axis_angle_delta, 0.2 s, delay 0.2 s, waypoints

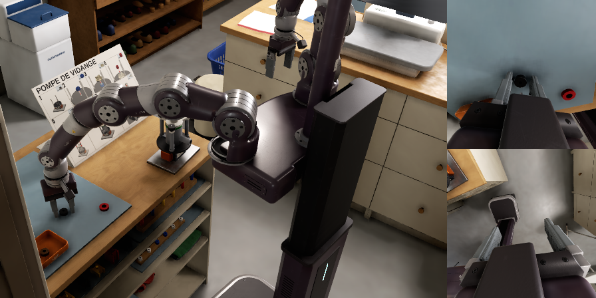R 278 -305 310, 0 0 -100, 0 -100 0, 94. L 475 476 25, 0 0 -100, -37 -93 0, 38. Base. Camera -576 998 1159, 50 -61 -62, -74 -67 6

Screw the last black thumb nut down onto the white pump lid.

right position: 0.0 0.0 0.0; rotation: 0.60 -0.80 -0.01 0.1
left position: 0.0 0.0 0.0; rotation: 0.58 -0.81 0.03 0.1; gripper: 0.0
base: 0.0 -0.1 0.0
